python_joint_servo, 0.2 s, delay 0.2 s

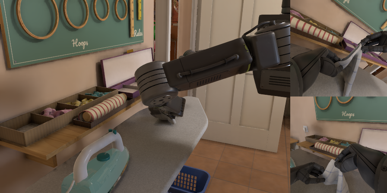R joints 50 50 -63 113 50 -34 64, 527 -59 1077, 3 67 -74, 97 17 20, 0, tips 14 38 102, 16 50 105, 3 49 105, -10 44 102, -24 45 92. L joints 73 36 -116 110 150 44 10, 503 -18 1000, 21 -91 -37, -97 -25 5, 0, tips 14 -37 101, 18 -49 104, 3 -50 104, -11 -48 102, -23 -50 92. Torso joints 836. Base. Camera 37 911 1366, 48 -82 -30, -87 -50 0
right.servo_j([0.878, 0.876, -1.096, 1.978, 0.881, -0.601, 1.120])
right.gripper.move(0.000)
right.move_thumb(0.014, 0.038, 0.102)
right.move_index(0.016, 0.050, 0.105)
right.move_middle(0.003, 0.049, 0.105)
right.move_ring(-0.010, 0.044, 0.102)
right.move_little(-0.024, 0.045, 0.092)
left.servo_j([1.268, 0.627, -2.027, 1.913, 2.626, 0.762, 0.169])
left.gripper.move(0.000)
left.move_thumb(0.014, -0.037, 0.101)
left.move_index(0.018, -0.049, 0.104)
left.move_middle(0.003, -0.050, 0.104)
left.move_ring(-0.011, -0.048, 0.102)
left.move_little(-0.023, -0.050, 0.092)
torso.move(0.836)
base.move(0.000, 0.000, 0.000)

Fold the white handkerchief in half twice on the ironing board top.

right.move_thumb(0.015, 0.051, 0.096)
right.move_index(0.017, 0.039, 0.101)
right.move_middle(0.004, 0.045, 0.103)
left.servo_j([1.267, 0.624, -2.026, 1.911, 2.626, 0.763, 0.170])
left.move_thumb(0.015, -0.051, 0.096)
left.move_index(0.017, -0.038, 0.101)
left.move_middle(0.004, -0.043, 0.103)
left.move_ring(-0.011, -0.043, 0.102)
left.move_little(-0.023, -0.046, 0.092)
